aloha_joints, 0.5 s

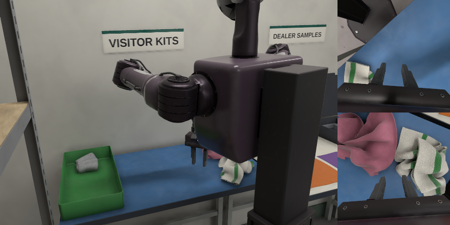R joints 108 56 -126 126 -67 -4 59, 365 -229 97, 0 0 -100, -99 -12 0, 38. L joints 96 2 -109 115 -71 -3 141, 289 -39 95, 1 0 -100, 87 49 1, 37. Torso joints 751. Base. Camera -468 620 628, 79 -54 -30, -57 -82 -3
[1.677, 0.030, -1.903, 2.007, -1.237, -0.056, 2.468, 0.33, 1.883, 0.969, -2.205, 2.191, -1.166, -0.072, 1.032, 0.35, 0.751, 0.000, 0.000, 0.000]

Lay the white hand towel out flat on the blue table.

[1.652, -0.047, -1.887, 1.985, -1.241, -0.056, 2.576, 0.33, 1.877, 0.966, -2.209, 2.193, -1.160, -0.078, 1.018, 0.35, 0.749, 0.000, 0.000, 0.000]
